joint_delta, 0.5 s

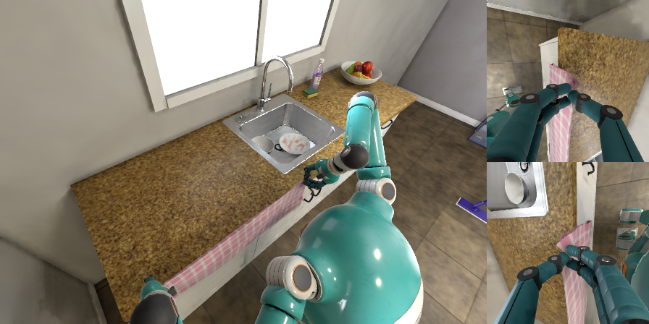R joints 156 59 -59 139 123 -97 -61, 277 -75 1064, 42 1 -91, -91 0 -42, 0, tips 0 -6 146, 12 4 146, -12 3 147. L joints 146 146 -72 117 -71 108 6, 278 524 1065, 43 -1 -90, 90 -1 43, 0, tips 0 9 144, 12 -3 146, -12 -2 146. Torso joints 355. Camera 60 464 1722, 49 -45 -74, -64 -77 5

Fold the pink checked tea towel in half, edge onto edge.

R331524443445418529372500t500529481i500478488m500476487 L414389380460462435529500t500473483i500520488m500522487
